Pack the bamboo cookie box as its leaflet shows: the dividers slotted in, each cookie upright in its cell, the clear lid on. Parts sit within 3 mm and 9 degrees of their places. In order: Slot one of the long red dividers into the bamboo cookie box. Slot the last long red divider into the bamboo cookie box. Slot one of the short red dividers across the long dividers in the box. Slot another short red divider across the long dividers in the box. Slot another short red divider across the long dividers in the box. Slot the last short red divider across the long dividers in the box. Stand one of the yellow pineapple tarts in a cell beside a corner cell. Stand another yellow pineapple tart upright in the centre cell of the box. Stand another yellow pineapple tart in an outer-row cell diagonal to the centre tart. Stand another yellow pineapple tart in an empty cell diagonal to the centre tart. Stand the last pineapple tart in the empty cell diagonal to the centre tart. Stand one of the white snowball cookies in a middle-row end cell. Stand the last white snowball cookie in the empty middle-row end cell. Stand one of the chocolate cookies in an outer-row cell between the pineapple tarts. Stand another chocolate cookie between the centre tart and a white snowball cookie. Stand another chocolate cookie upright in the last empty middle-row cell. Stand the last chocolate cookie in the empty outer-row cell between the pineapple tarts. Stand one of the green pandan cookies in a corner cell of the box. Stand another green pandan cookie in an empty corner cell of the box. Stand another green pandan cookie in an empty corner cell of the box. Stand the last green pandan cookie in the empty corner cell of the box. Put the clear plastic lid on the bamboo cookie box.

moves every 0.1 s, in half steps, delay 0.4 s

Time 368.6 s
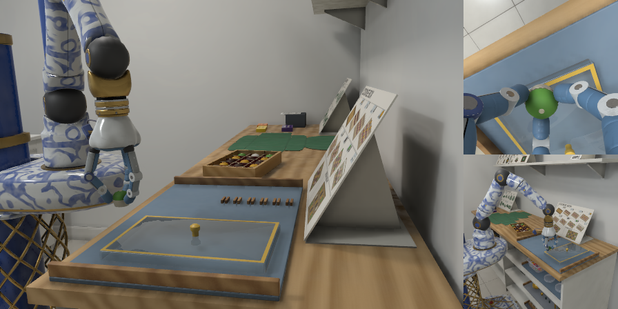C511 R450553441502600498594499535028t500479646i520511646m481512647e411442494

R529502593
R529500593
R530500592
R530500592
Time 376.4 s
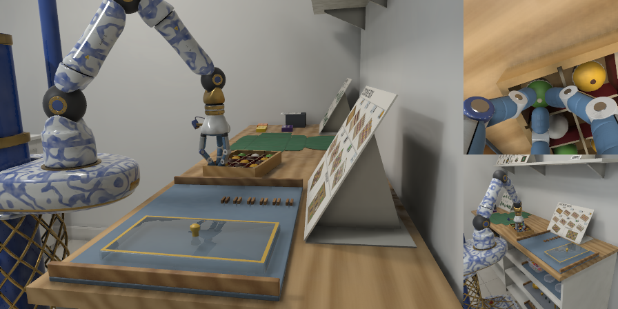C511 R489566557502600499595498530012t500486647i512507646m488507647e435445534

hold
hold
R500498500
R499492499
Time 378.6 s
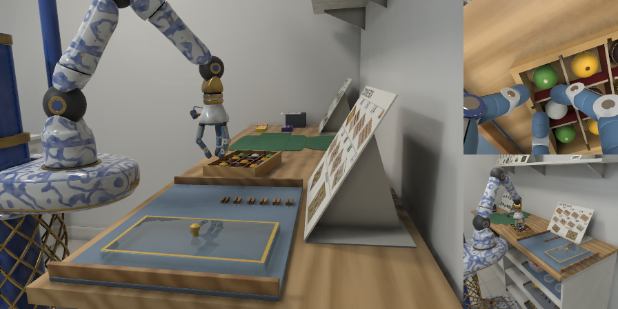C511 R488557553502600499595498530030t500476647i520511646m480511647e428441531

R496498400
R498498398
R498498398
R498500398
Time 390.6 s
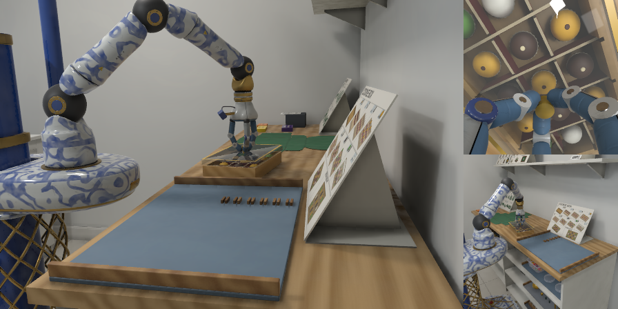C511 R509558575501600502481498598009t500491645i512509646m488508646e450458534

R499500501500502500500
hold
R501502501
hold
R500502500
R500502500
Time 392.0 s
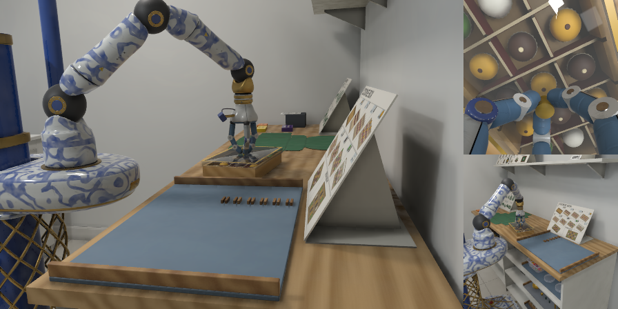C511 R509560575501600502482498598009t500491645i512509646m488508646e451459535

R500506500
R500504500
R500504500
Rt499515491i478492488
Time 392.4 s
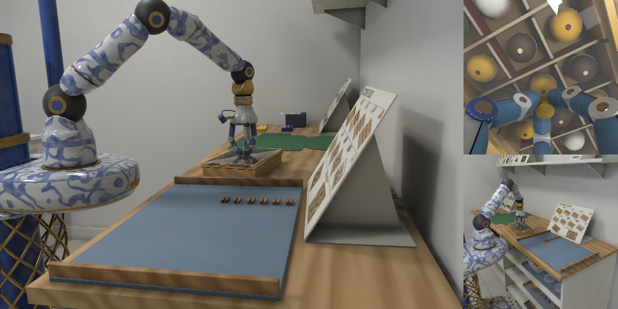C511 R509562575501600502482498598009t500491645i512509646m488508646e451459535

hold
hold
R500500500
R499502499
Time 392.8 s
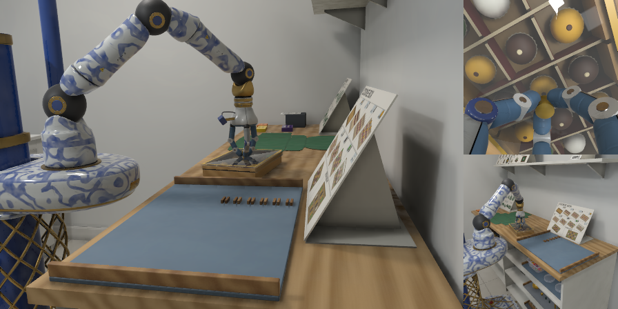C511 R509562575501600502482498598009t500491645i512509646m488508646e451460535

R499504499
hold
R499506499
hold
R500508497
R501510499
R500500500500500500500
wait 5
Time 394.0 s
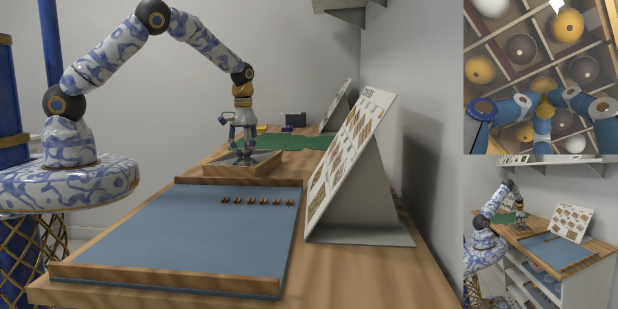C511 R509562575501600502482498598009t500491645i512509646m488509646e451460535

hold
R499504499
R499510499
R500512497
R500514497
hold
R499514499499500501500
hold
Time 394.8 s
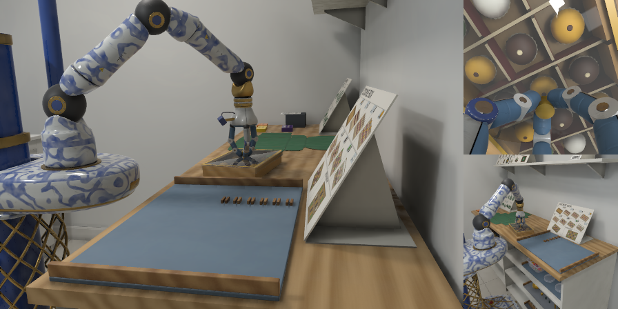C511 R509563575501600502482498598009t500491645i512509646m488508646e451460535

R499516499
Ri480487487m520487487
hold
R500514497
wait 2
R500512497
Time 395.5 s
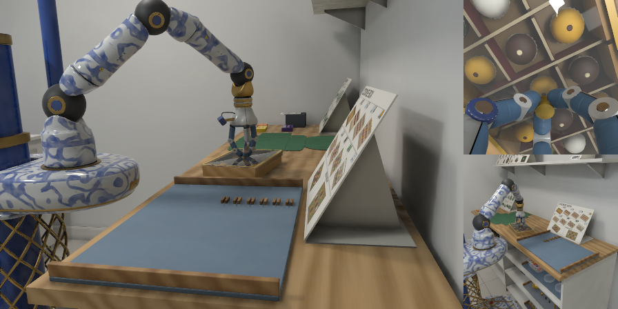C511 R509563575501600502482498598009t500491645i512508646m488508646e451460535

R500510497
R500508497
R500506497
hold
hold
R500500500500500500500
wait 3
Rt500509495i488492493m512493493
R501502499t500502499i498499499m502499499
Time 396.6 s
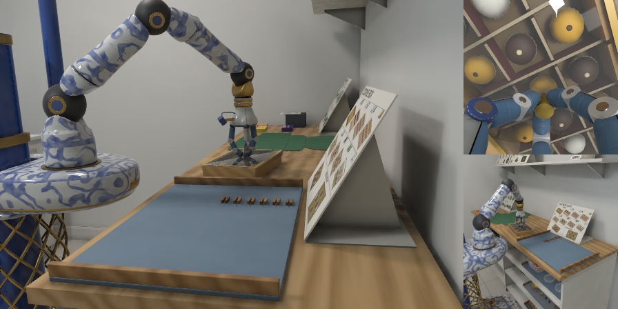C511 R509563575501600502481498598010t500490646i513508646m488508646e451460535

R500504497t500499500i501500500m499500500
Rt500498500i501501500m499501500
R501506499t500498500i501501500m498501500
Rt500497500i502501500m498501500
Rt500489501i508504501m493504501
Rt500480501i515508501m485508501
Rt500473501i522512501m478512501
Rt500470500i526514500m474514500
Rt500475499i523512499m478512499
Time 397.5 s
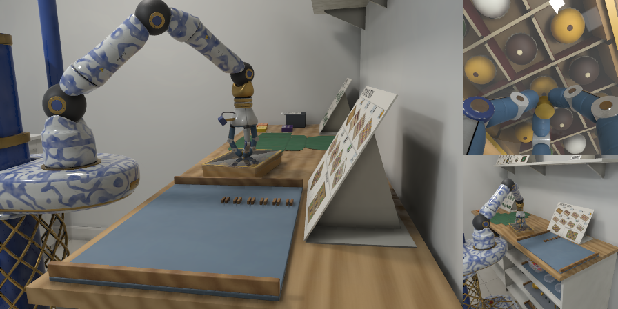C511 R509563575501600502481498598015t500487645i515510645m486509645e451460535

Rt500483499i517509499m484509499
Rt500498501i502501501m498501501
Rt500510502i496498502m503498502
Rt500513502i490494502m510494502
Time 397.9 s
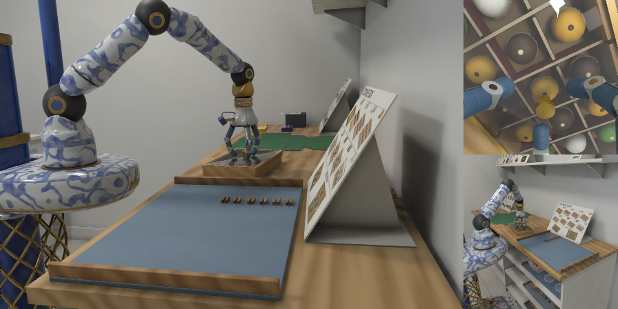C511 R510563575501600502482498598072t500454645i538522645m462522645e451460535

Rt500505500i493496500m507496500
R500506500t500511498i483491497m517491497
Rt500518495i476486493m524486492
Rt500519496i478487494m523487493
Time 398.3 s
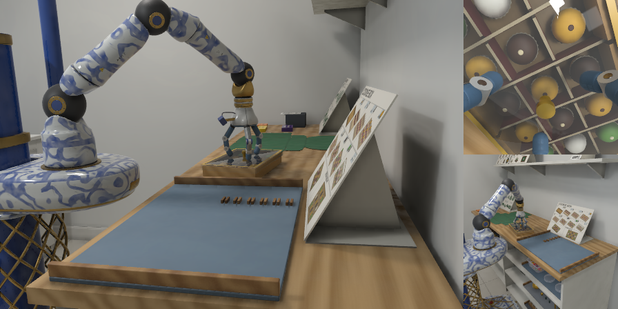C511 R510562575501600502482498598076t500456647i541523646m459523646e451460535

Rt500497502i507504503m493504503
R500498500t500489504
R499496499t500486504
Rt500490502
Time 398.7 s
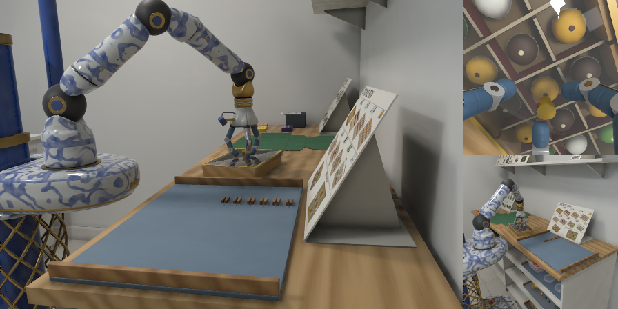C511 R510563575501600502482498598030t500473643i519510641m482510641e451460535

Rt500493501i505503501
R500502500t500495501
Ri504502501
R500502500t500498501i503502501
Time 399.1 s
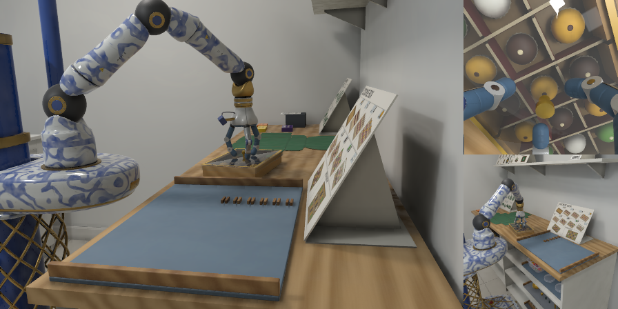C511 R509562575501600502482498598058t500462646i531518646m468518647e451460535

R500500500t500493500i508505500m495503500
R499494499t500487500i514508500m490506500
R499486499t500480499i519512499m486508500
R499474499i515509499m484509500
R497464500t500487500i512507500m484509500
R493454499t500487500i511506500m484509500
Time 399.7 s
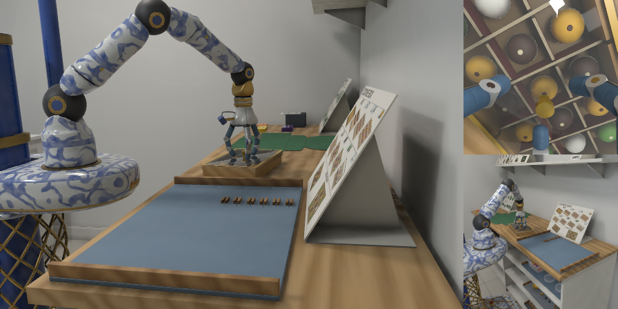C511 R509562575501600502482498598069t500455647i537521647m465520647e451459535

R487446496t500485500i513507500m484509499
R477440493499500501500t500486500i514508500m485509499
R470438492
R468444493t500495500
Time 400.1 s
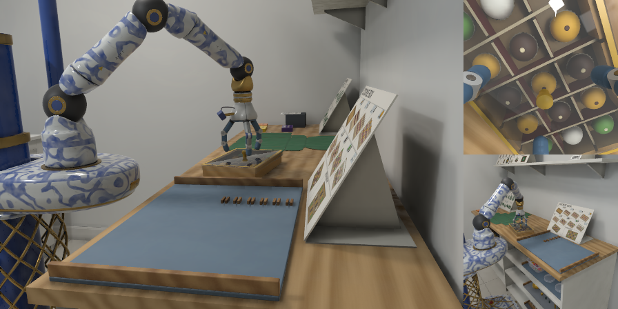C511 R509556575501600502482498598111t500436647i555532646m447531647e448456534

R471454493
R476462494
R481470494497500500500
R486478495
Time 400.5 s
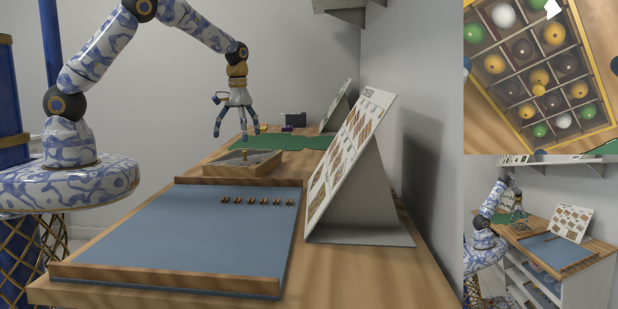C511 R504544574501600502482499598142t500419647i571541646m430541646e440449532

R491488498500500500500
R497494500
hold
hold
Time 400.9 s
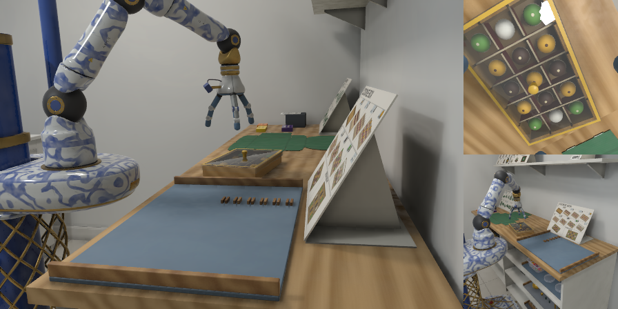C511 R499536572501600501482500598142t500418647i571541647m429541646e435445532

hold
hold
hold
hold
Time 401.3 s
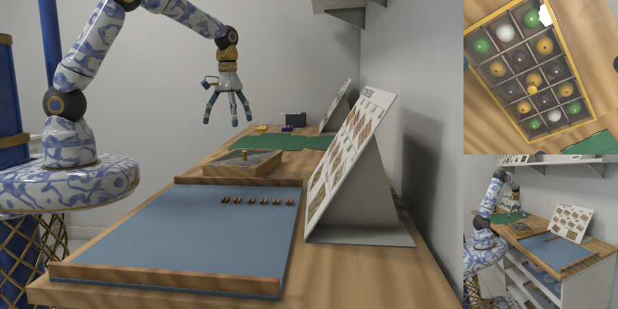C511 R498535572501600501482499598142t500418647i571541647m429541646e434444531

hold
hold
hold
hold
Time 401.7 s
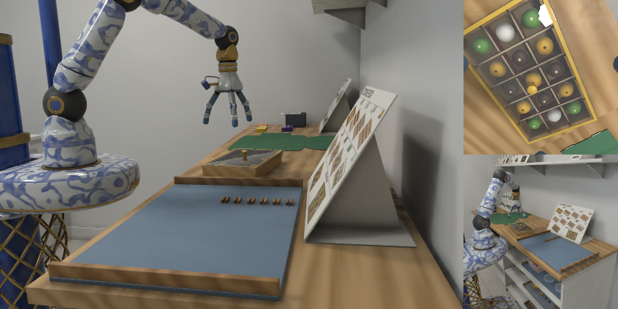C511 R498535572501600501482499598142t500418647i571541647m429541646e434445531

hold
hold
hold
hold
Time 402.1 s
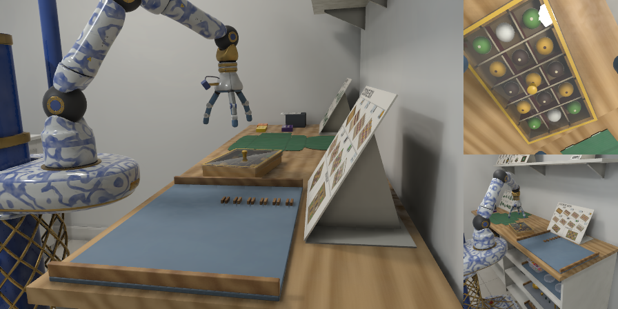C511 R498535572501600501482499598142t500418647i571541647m429541646e434445531

done
